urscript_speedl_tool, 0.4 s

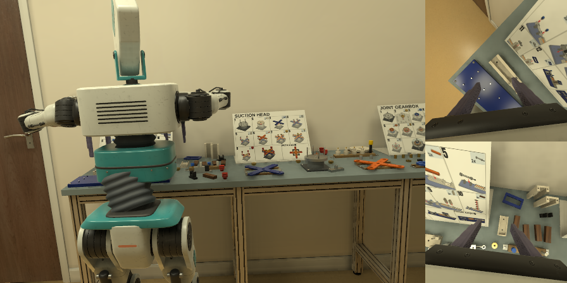R -218 286 1648, 0 93 36, 100 1 -2, 84. L -591 307 1521, 0 100 -1, 59 0 81, 90. Base. Camera 434, -1 18 98, 100 5 0

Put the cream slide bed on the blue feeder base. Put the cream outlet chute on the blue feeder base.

speedl(in_tool([-0.015, 0.039, 0.054, 0.00, -0.37, 0.01]), a=5) # right
rq_move(103) # right
speedl(in_tool([-0.010, 0.051, 0.037, 0.01, 0.00, -0.59]), a=5) # left
rq_move(88) # left
set_base([0.000, 0.000, 0.000])
